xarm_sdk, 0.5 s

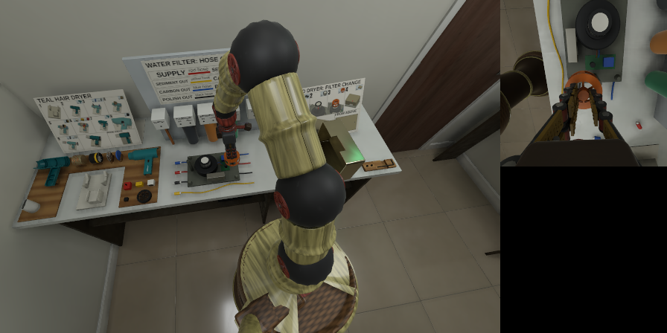R 555 -66 183, -1 -1 -100, 92 -39 0, 20. Head -32 59. Camera 36 155 990, 44 -27 -86, -52 -85 0
arm.set_servo_cartesian([554.8, -65.7, 182.9, -179.9, 0.7, 67.2])
arm.set_gripper_position(127)
head.move(-31.6, 58.9)

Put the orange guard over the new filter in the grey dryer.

arm.set_servo_cartesian([634.9, 28.4, 167.8, -180.0, 0.1, 67.3])
arm.set_gripper_position(3)
